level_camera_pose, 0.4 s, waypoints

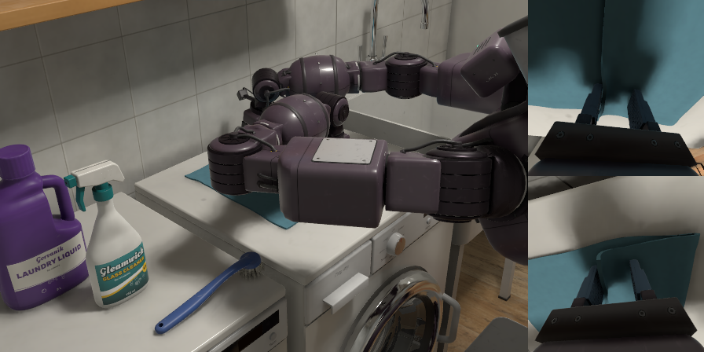R -43 666 1433, -15 98 15, 71 0 70, 42. L 124 668 1224, -1 100 0, 72 1 70, 42. Camera 1544, -2 47 88, 100 4 0
R489667608485598515571500570042 L531667556499600500572501570042

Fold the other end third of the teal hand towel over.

R492655605486598514571500570042 L528656553498600502572500570042
